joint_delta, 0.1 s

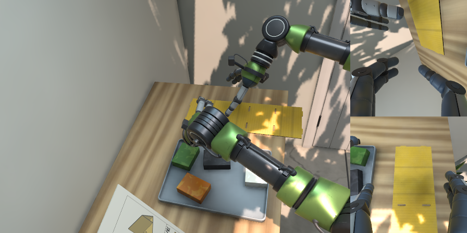R joints -12 28 69 48 -86 54, 694 15 117, 49 30 -82, 58 -81 5, 126, tips 0 -75 146, 12 74 147, -12 74 147. L joints 4 13 87 12 -63 -71, 706 149 141, 66 -67 -35, 17 59 -79, 36, tips 0 27 146, 12 -26 147, -12 -26 147. Torso joints 728. Base. Camera 219 551 774, 59 -38 -71, -67 -73 -16

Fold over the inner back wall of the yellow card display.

R500500497500502498500t500500500i500500500m500500500 L499501496499504500499t500500500i500500499m500500499 T475 B500500500
